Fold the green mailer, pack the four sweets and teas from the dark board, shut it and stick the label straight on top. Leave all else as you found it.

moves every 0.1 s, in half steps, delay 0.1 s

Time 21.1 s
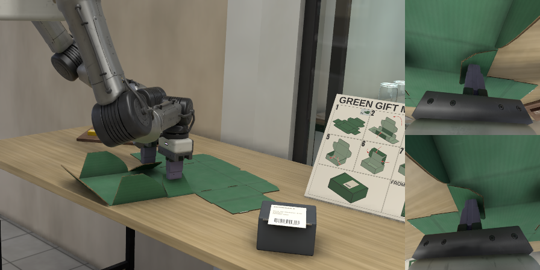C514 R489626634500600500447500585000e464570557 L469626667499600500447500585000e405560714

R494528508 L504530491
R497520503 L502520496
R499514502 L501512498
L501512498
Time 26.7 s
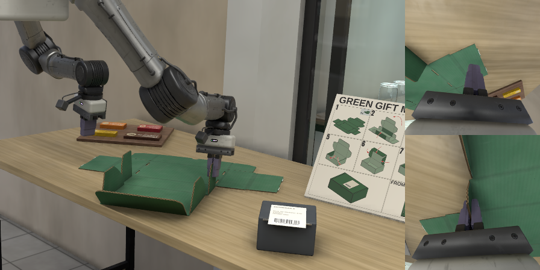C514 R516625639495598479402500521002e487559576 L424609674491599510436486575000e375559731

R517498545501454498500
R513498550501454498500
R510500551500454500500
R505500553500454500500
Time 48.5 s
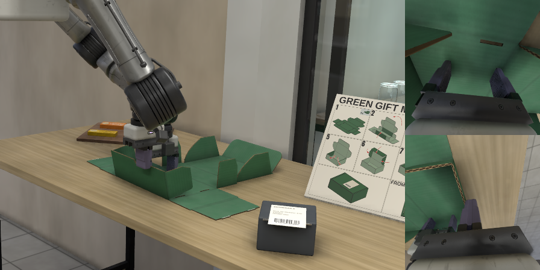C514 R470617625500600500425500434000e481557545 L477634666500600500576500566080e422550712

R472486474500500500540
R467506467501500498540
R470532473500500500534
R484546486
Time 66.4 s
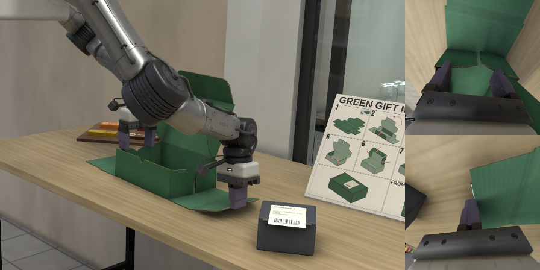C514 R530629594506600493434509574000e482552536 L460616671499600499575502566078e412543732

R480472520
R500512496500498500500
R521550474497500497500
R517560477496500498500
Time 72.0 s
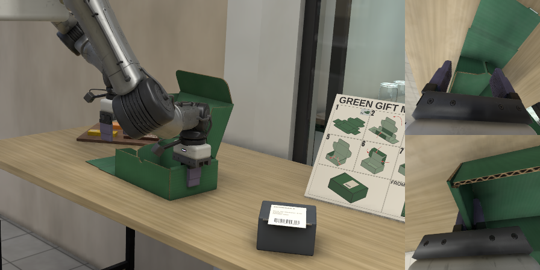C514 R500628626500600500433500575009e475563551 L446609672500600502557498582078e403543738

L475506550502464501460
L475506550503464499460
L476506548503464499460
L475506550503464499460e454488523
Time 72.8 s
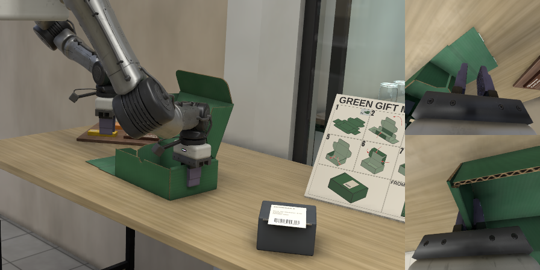C514 R500628626500600500433500575008e475563551 L435612694498600504505496600018e381541748

L477512545503464499500
L480518539502464501500
L484526530502464501500
L489532524504464500500
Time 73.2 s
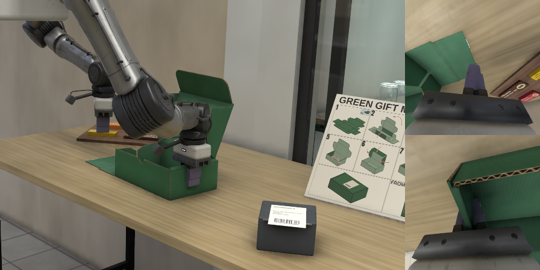C514 R500628626500600500433500575008e475563551 L430614703497600505481494598000e372540750

L492542512504464500500
L498548505503464499500e499522484
L497552501503464499500
L499552502503466499500
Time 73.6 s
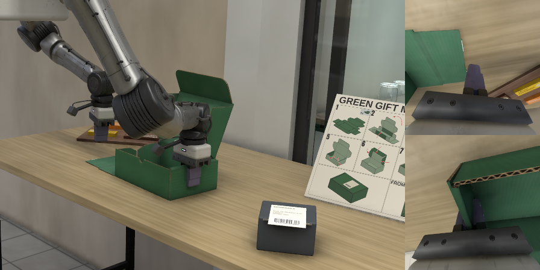C514 R500628626500600500433500575008e475563551 L428621707496600506455492589000e370543748

L501542498500474500500
L500530500500482500500
L500514500500490500500
hold
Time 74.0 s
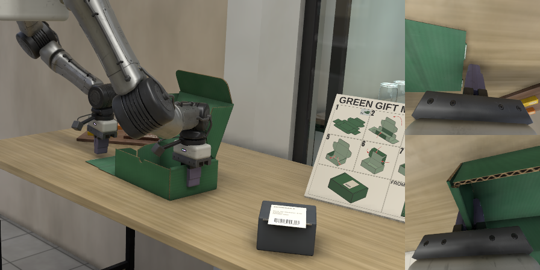C514 R500628626500600500433500575008e475563551 L428632707494600506435491575000e370548743

hold
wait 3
L502498501
hold
hold
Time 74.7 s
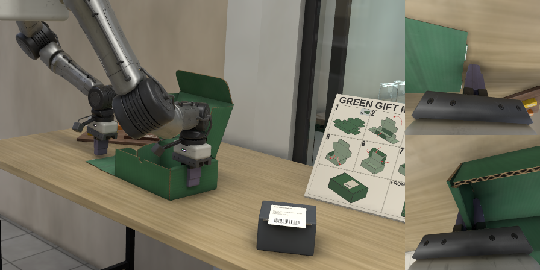C514 R500628626500600500433500575008e475563551 L428632707494600506434491574000e370549743

hold
L496514498
L495524496
L502518490
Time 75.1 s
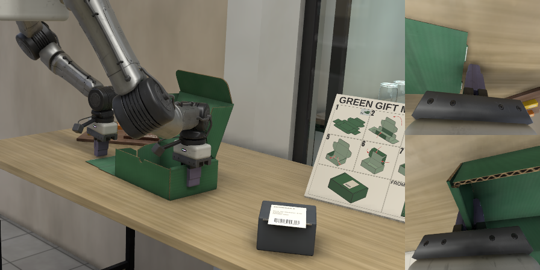C514 R500628626500600500433500574008e475563551 L428633707494600506434491574000e370549743

L510506487
L515506482
L515504481499500497500
L513502482
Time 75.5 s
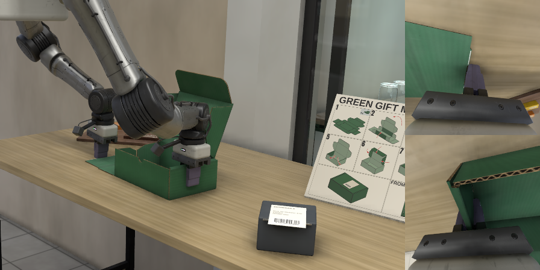C514 R500628627500600500433500575008e475563551 L428635706493599507433490574000e371551741

L511496485
L507482490
L505468494496500498500
L508458493e502484514
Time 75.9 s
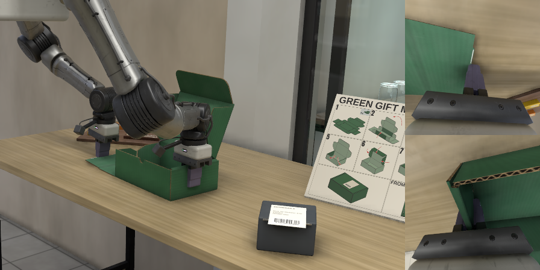C514 R501628626500600500433500574008e475563550 L430633704494600507433491574000e371551741

L511456485497500497500e505484513
L518460480495500496500
L515470481494500495500
L497508503498500499500
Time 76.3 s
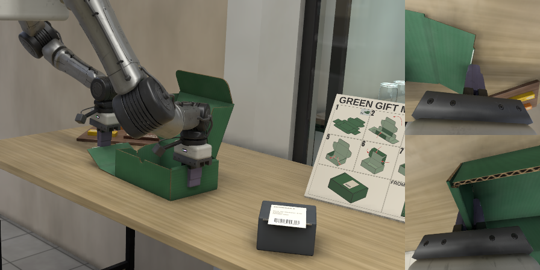C514 R501628626500600500433500574008e475562550 L432624702496600505433493574000e372548744

L475546526505500504500
L477560522
L492550507
L504526495
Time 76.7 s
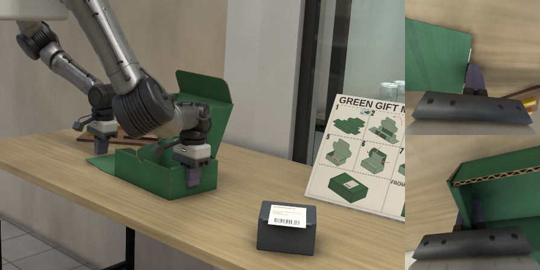C514 R500628626500600500433500575008e475563551 L428633706494600507433491574000e370549743

L511500490
L514472484498500499500
L515454482495500496500
L520448476494500495500e507486514
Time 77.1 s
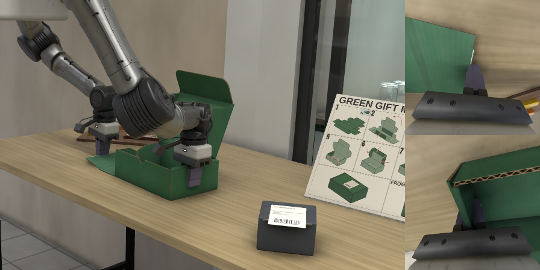C514 R501628626500600500433500574009e475563550 L430631704494600507433491574000e371550741

L527452470492500494500
L532458464493500492500
L535468461493500492540
L533482462494500495540
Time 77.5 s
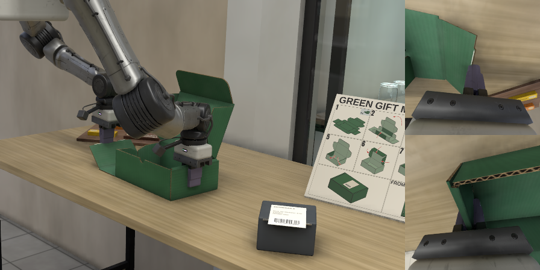C514 R501628626500600500433500574009e476562550 L434621699498600503433497574000e373548743

L531496466495500496540
L525502470499500497540
L521498472498500499540
L524480471500500500540
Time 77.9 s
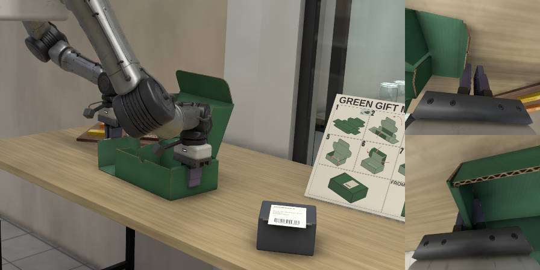C514 R501628626500600500433500574009e475563550 L440619693500600501433500574010e378550741

L528462469498500499540
L532462464492500494540
L535472461486500487533e518500495
L538486460481500483500
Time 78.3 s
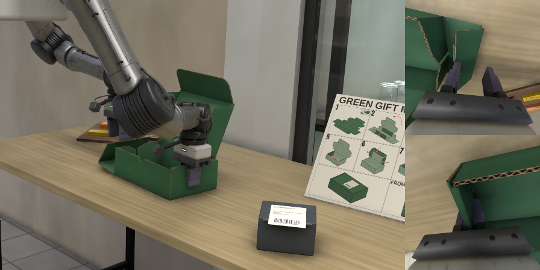C514 R500628626499600501433499574009e475563550 L446613686502600498433503574046e383552738

L537498462480500482500
L536506459483500484500
L536510459486500487500
L535512461
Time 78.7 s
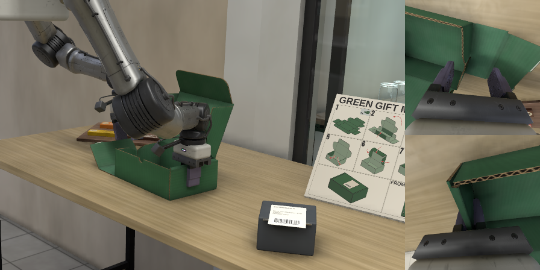C514 R500628626500600500433500574009e475563551 L455612676515597483435522572070e385554735

L531512466502500501490
L527512470513500510500
L521514479520500518500
L514520484523500522500
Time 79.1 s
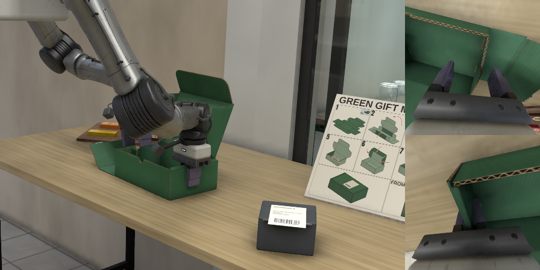C514 R500628626500600500433500574009e475563551 L461615669511599487434517573069e392557728

L505524494522500519500e551500466
L499528502515500511500
L494530508505500504460
L494536508499500502460
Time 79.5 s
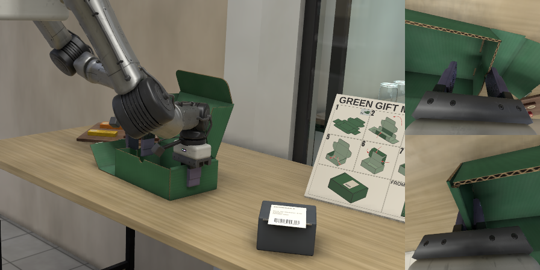C514 R500628626500600500433500574009e475563551 L462619668500600501433500574056e402557721

L498540505498502499460
L500524500498502499460
L496518505498500499467
L492518507
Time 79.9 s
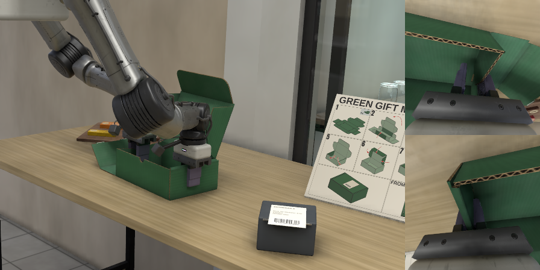C514 R501628626500600500434500575009e475563551 L462625669500600501433500574020e401559720

L489520510
L489520510
L490522508
L496522500
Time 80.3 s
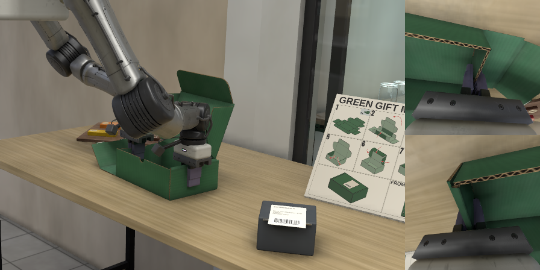C514 R501628626500600500434500575009e475563551 L460625671501600501434500575003e399559721

L496524500
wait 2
L496514500
L496504500499496502514
L498502499
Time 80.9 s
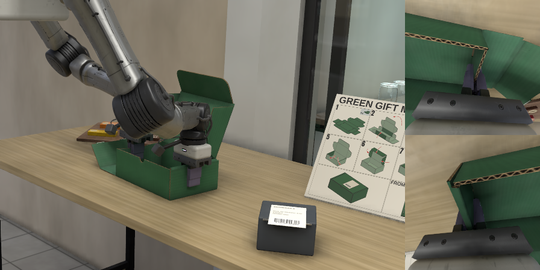C514 R501628626500600500434500575009e475563551 L460625672501600501434500575002e398559722

hold
hold
hold
hold
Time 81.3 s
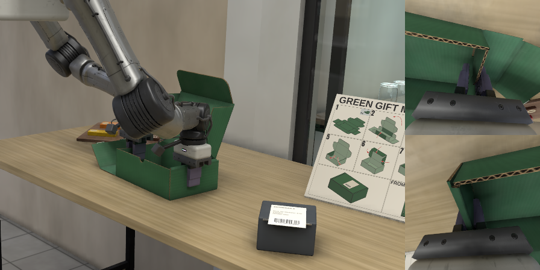C514 R501628626500600500434500575009e475563551 L460625672501600501433500574016e398559722

L497498501
L498470499
L497440501e506482525
L494428508e503476532
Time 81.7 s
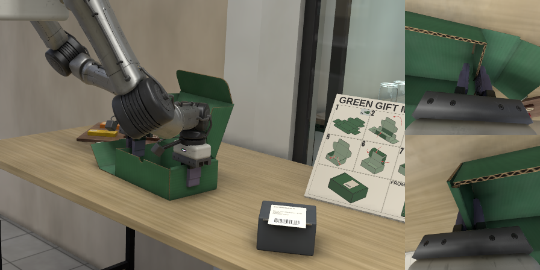C514 R500628626500600500434500575009e475563551 L459620671500600500433500574016e398558723

L485436519500500500484
L462466540
L441496561
L428510575
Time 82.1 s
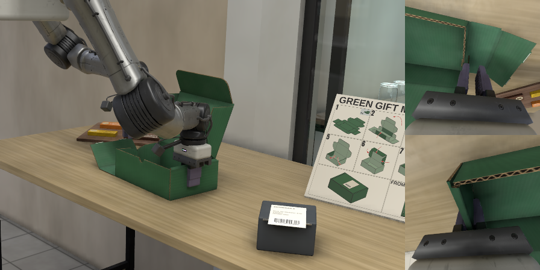C514 R501628626500600500433500574009e475563551 L454610678501600500433500574016e395554731

L427512579e420470556
L429512578e423464553
L433512575
L440520563
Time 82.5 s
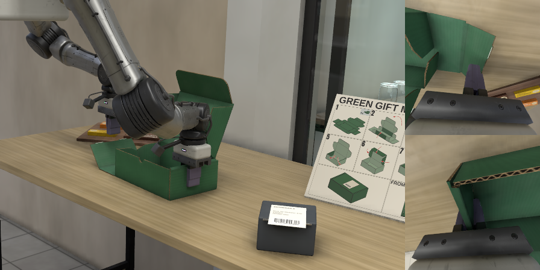C514 R500628626500600500433500575009e475563551 L438612695500600500433500574000e378548743

L456528548
L477540527
L491546509
L498540499
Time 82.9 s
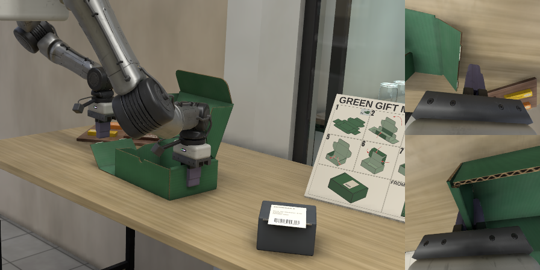C514 R500628626500600500433500575009e475563551 L430618704500600500433500574000e367544747

L500530500
L500516500
hold
hold
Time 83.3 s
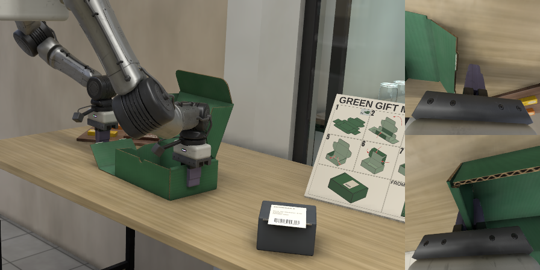C514 R500628626500600500433500574009e475563551 L430625704500600500433500574000e367547745

L501470503
L503442503
L517444492504500495500e509484513
L530462472509500489500
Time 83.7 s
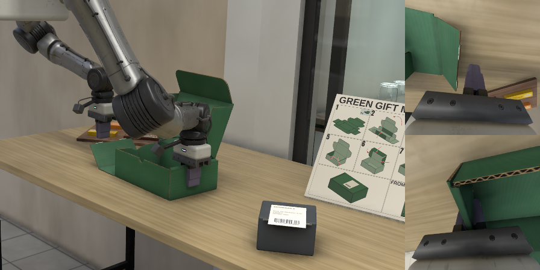C514 R500628626500600500433500575009e475563551 L431617704501600501433500574000e366544747

L555486448514500484500
L571508436517500481500
L583526430520500480500e575552437
L582534436520500480500e575546433
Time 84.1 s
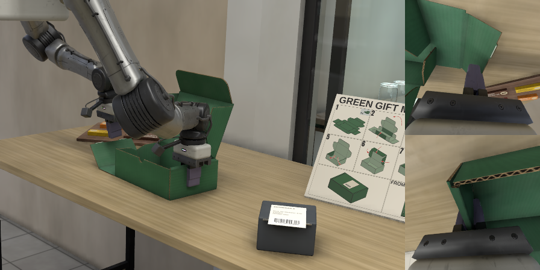C514 R500628626500600500433500574009e475563551 L444615692513598512433500574000e375550741

L572530449517500481500e561536440
L556522460513500486500e547526451
L539514467506502492500
L529506471
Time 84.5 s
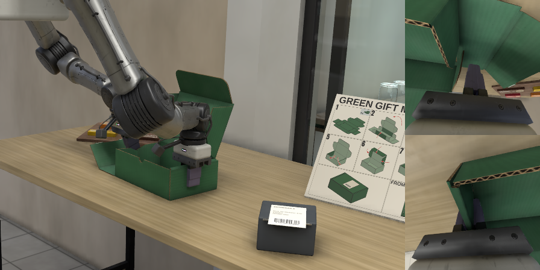C514 R500628626500600500433500574009e475563551 L458621681525594523433500574000e389558728

L520502480
L512500488
L505498494
L499498502
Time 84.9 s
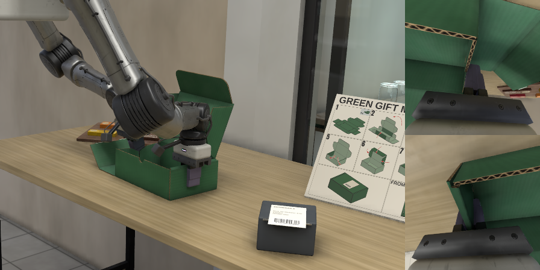C514 R500628626500600500433500575009e475563551 L462622678525594523433500575000e393560724

L482494516496500505500
L463488529490500513500
L448480536485500519500
L448474536482500520500e466472550
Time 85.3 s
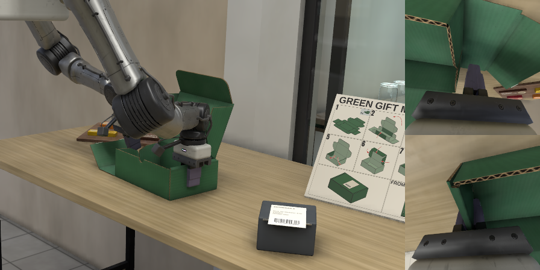C514 R500628626500600500433500575009e475563551 L456620681519597518433500575000e390558727

L468482523488500512500
hold
hold
L499500497
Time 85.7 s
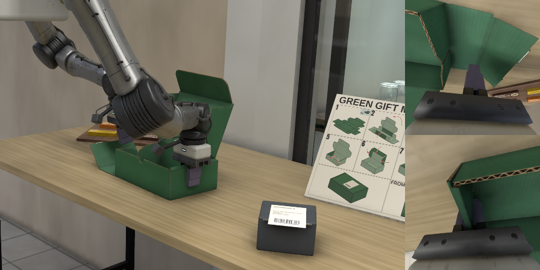C514 R500628626500600500433500575009e475563551 L451617685512599511433500575000e385555734

L493498506498500504500
L465490528491500509500
L437482552486500516500
L423484568486500516500
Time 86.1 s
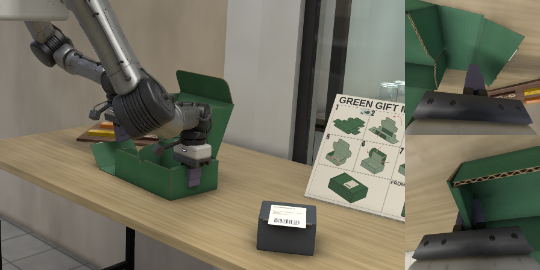C514 R501628626500600500433500575009e475563551 L446615689508599507433500575000e383553736

L426496565488500512500e432456548
L444518551e448468531
L463536538
L483550519
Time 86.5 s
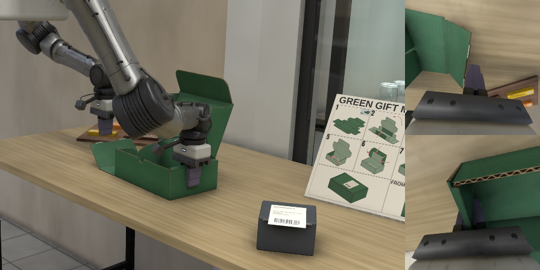C514 R500628626500600500433500575009e475563551 L432616702500600500434500575000e369545746

L498552504
L513536486
L522512477
L527494470
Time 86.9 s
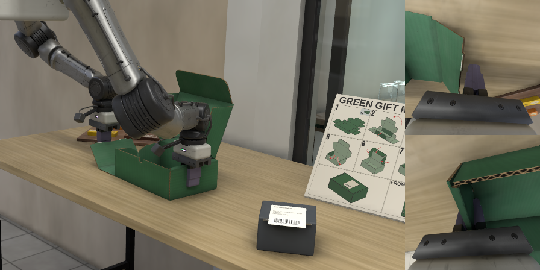C514 R500628626500600500433500574009e475563551 L432625702500600500434500575000e368548744

L529484469500498500540
L530488468500498500540
L527494470500500500540
L522496475500500500540
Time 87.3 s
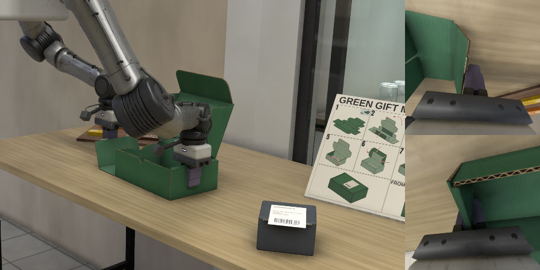C514 R501628626500600500433500574009e475563551 L438622696500600500433500575000e373550741

L522490477503500499540
L526476472503500499540
L530460468498500499540e533498495
L534458465492500494540e528496497
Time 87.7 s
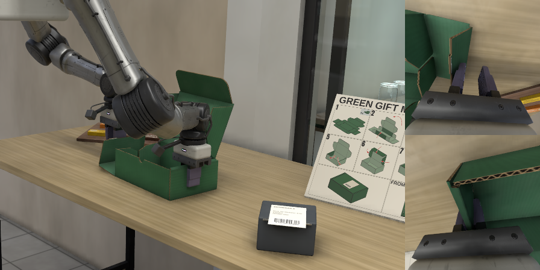C514 R500628626500600500433500574009e475563551 L443618690500600500433500575033e379553738

L534466463486500487532e515502496
L534478459481500483500e505506494
L536488459480500482500
L536500459483500484500
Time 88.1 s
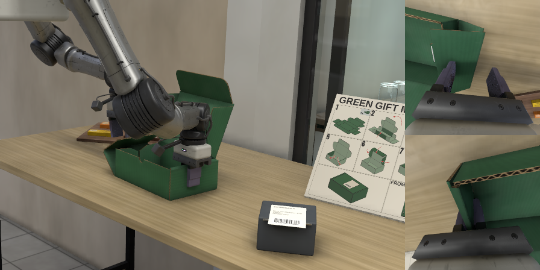C514 R501628626500600500433500575009e475563551 L450612681510599489434514574069e383553737

L537510458486500487500
L537514458
L534514463500500500491
L527516470511500509500
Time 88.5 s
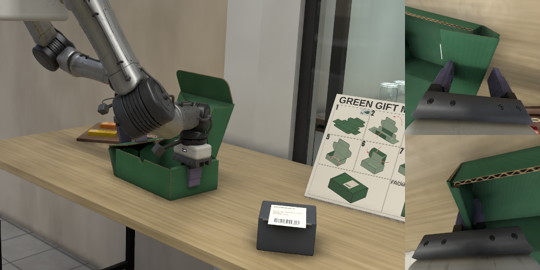C514 R501628626500600500433500575009e475563551 L457613674517597481435525572069e386556732

L520518476520500518500
L514522484525500522500
L505526494523500522500
L497530503514500513500
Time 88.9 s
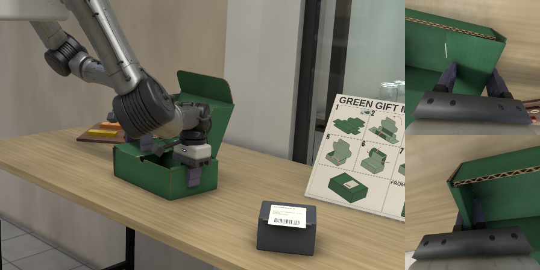C514 R501628626500600500433500575009e475563551 L462617668506600494434509574060e397558723

L492530507505500504460e504500495
L494528508502500501460
L496530505502500501460
L497524503500500500490
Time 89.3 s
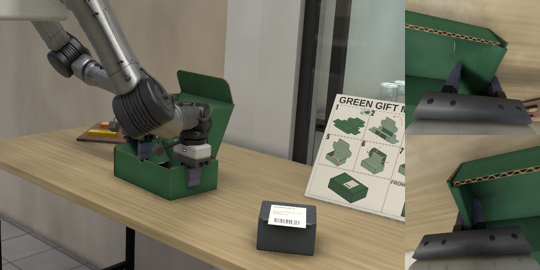C514 R500628626500600500433500575009e475563551 L462623669500600500433500574038e400559721

L496520505500500500490
L496516505500500500472
L497514503
L492510507
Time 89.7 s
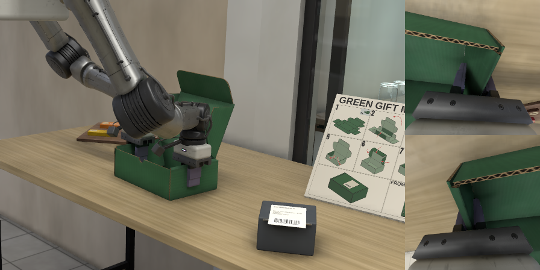C514 R501628626500600500433500575009e475563551 L461627670500600500433500575029e399560720

L489504510
L491504509
L494502504
L497502503
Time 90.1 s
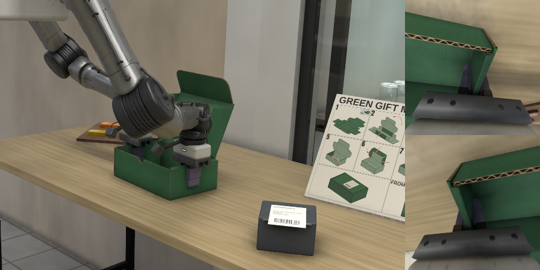C514 R500628626500600500433500574009e475563551 L459628672500600500433500575009e398560721

hold
hold
hold
R510500518 L509502519
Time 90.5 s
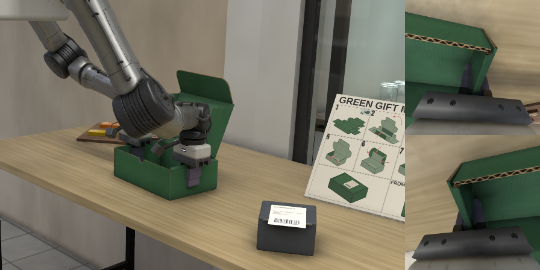C514 R500628626500600500433500574009e475563551 L459628672500600500433500574008e398560721

R520502538500498500500 L519502540
R534502564 L532502565500498500500
R542502581500498500500 L540502580
R546502587500498500500 L542502585500496500500e518476524
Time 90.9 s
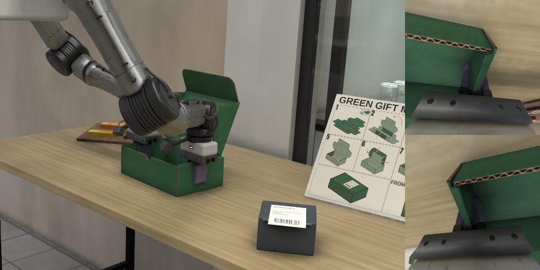C514 R506628636500600500433500574009e477564559 L465628681500600500433500574008e399558723

R542502585500498500500 L541502583
R535502569500498500500 L533502568
R522502548 L522502548
R510502522 L510502522
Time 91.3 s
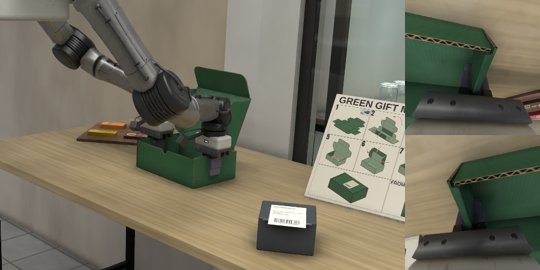C514 R515628652500600500432500573009e482563579 L473628696500600500432500573008e402553727

L504502506
R500502500
hold
R500504500500500500509 L500504500500498500509
R500514500 L500516500
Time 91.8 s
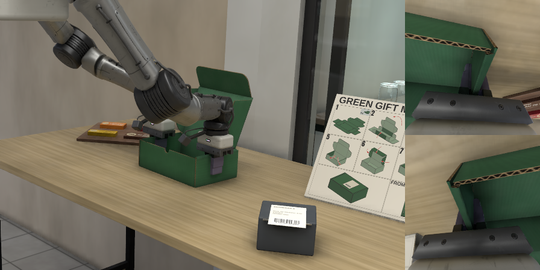C514 R516628654500600500431500573009e483562582 L474628699500600500432500573008e403553727

R500528500 L500528500
R498540499 L500540500
R499546497 L498548499
R494532495500500500509 L496536498499500497509
